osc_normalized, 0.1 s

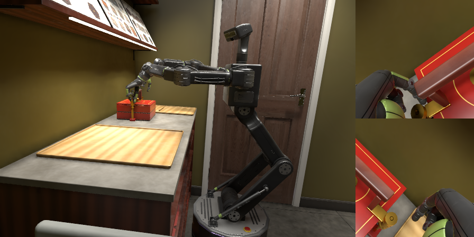R 667 -217 1032, 0 0 -100, 98 19 0, 22, tips 15 21 124, 16 73 125, 6 43 74, -10 40 66, -21 39 59. L 675 60 993, 0 0 -100, -100 -4 0, 3, tips -1 -34 124, 31 -61 125, 7 -44 70, -9 -39 63, -21 -39 56. Base. Camera 289 1425 1196, 7 -97 -22, -100 -8 4

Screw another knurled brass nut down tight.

[0.000, 0.000, 0.000, 0.000, 0.000, 0.000, 0.53, 0.000, 0.000, 0.000, 0.000, 0.000, 0.000, 0.000, 0.000, 0.000, 0.000, 0.000, 0.000, 0.000, 0.000, 0.000, 0.000, 0.000, 0.000, 0.000, 0.000, 0.000, 0.75, 0.031, 0.020, 0.000, -0.028, -0.019, 0.000, 0.000, 0.000, 0.000, 0.000, 0.000, 0.000, 0.000, 0.000, 0.000, 0.000, 0.000, 0.000]
